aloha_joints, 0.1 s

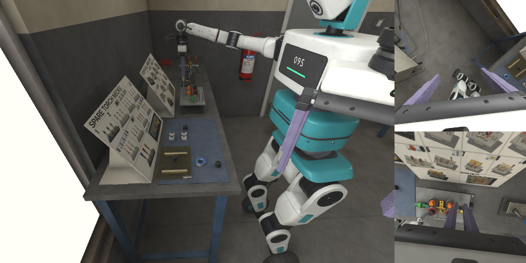R joints 84 66 -67 56 -102 103 -8, 473 -598 181, 0 0 -100, -8 -100 0, 17. L joints 156 79 -121 117 -63 114 -89, 306 378 323, 0 0 -100, 76 -65 0, 128. Torso joints 382. Base. Camera 532 523 542, -11 -80 -59, -99 13 1
[2.716, 1.372, -2.107, 2.048, -1.100, 1.995, -1.562, 1.00, 1.462, 1.161, -1.163, 0.984, -1.779, 1.800, -0.131, 0.13, 0.382, 0.000, 0.000, 0.000]

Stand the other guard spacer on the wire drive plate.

[2.716, 1.372, -2.107, 2.048, -1.101, 1.995, -1.562, 1.00, 1.456, 1.165, -1.163, 0.991, -1.776, 1.796, -0.129, 0.10, 0.382, 0.000, 0.000, 0.000]
